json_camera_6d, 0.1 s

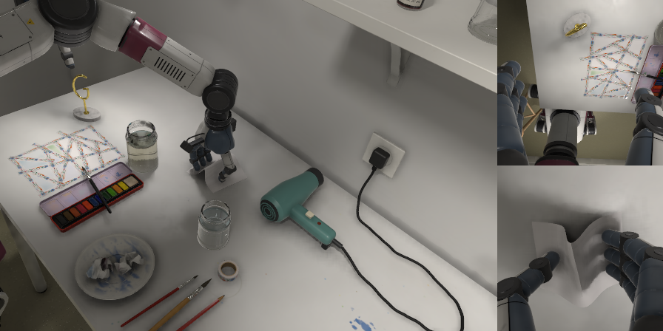R -89 9 1033, -13 71 69, -71 -55 44, 51, tips 0 -33 144, 23 33 146, 0 36 146, -23 39 146. L -450 -271 949, -12 72 68, 71 54 -45, 126, tips 0 76 145, 23 -74 147, 0 -74 147, -23 -74 147. Camera 1481, 13 -72 -68
{"right": {"position": [-0.089, 0.009, 1.033], "rotation": [-0.690, 0.437, -0.577, -0.713, -0.549, 0.437], "gripper": 0.051, "thumb": [0.000, -0.033, 0.144], "index": [0.023, 0.033, 0.146], "middle": [0.000, 0.036, 0.146], "ring": [-0.023, 0.039, 0.146]}, "left": {"position": [-0.450, -0.271, 0.949], "rotation": [0.693, -0.428, 0.579, 0.710, 0.544, -0.447], "gripper": 0.126, "thumb": [0.000, 0.076, 0.145], "index": [0.023, -0.074, 0.147], "middle": [0.000, -0.074, 0.147], "ring": [-0.023, -0.074, 0.147]}}

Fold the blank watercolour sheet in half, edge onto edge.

{"right": {"position": [-0.090, 0.015, 1.037], "rotation": [-0.692, 0.427, -0.582, -0.710, -0.545, 0.445], "gripper": 0.059, "thumb": [0.000, -0.040, 0.145], "index": [0.023, 0.038, 0.146], "middle": [0.000, 0.038, 0.146], "ring": [-0.023, 0.038, 0.146]}, "left": {"position": [-0.449, -0.271, 0.950], "rotation": [0.693, -0.428, 0.580, 0.710, 0.545, -0.447], "gripper": 0.126, "thumb": [0.000, 0.076, 0.145], "index": [0.023, -0.074, 0.147], "middle": [0.000, -0.074, 0.147], "ring": [-0.023, -0.074, 0.147]}}
